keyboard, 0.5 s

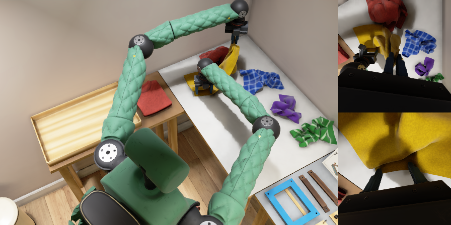R 139 1594 1261, 0 100 0, 100 0 10, 68. L 293 1328 1380, 0 100 0, 99 0 -12, 8. Base. Camera 1620, -3 82 57, 100 4 0

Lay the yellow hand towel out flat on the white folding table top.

R> f11
